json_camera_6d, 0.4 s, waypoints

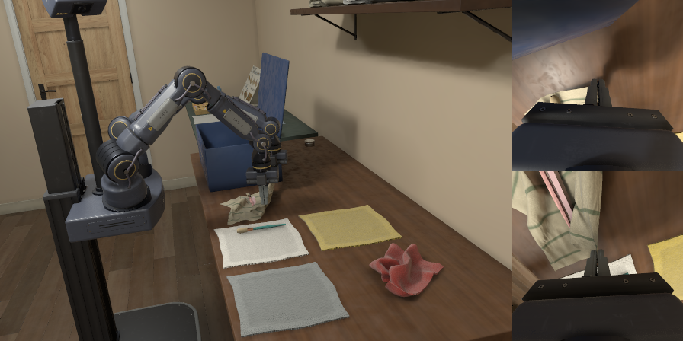R 31 108 1637, 8 94 33, 99 -3 -14, 2. L 78 37 1867, 8 94 33, 98 -2 -19, 2. Base. Camera 711, -8 -94 -33
{"right": {"position": [0.031, 0.108, 1.637], "rotation": [0.120, -0.340, 0.933, 0.990, -0.034, -0.140], "gripper": 0.002}, "left": {"position": [0.078, 0.037, 1.867], "rotation": [0.172, -0.340, 0.925, 0.981, -0.021, -0.191], "gripper": 0.002}, "base": [0.000, 0.000, 0.000]}

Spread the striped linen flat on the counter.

{"right": {"position": [0.064, 0.104, 1.642], "rotation": [0.075, -0.336, 0.939, 0.994, -0.048, -0.097], "gripper": 0.000}, "left": {"position": [0.087, 0.034, 1.869], "rotation": [0.110, -0.340, 0.934, 0.991, -0.040, -0.131], "gripper": 0.002}, "base": [0.000, 0.000, 0.000]}
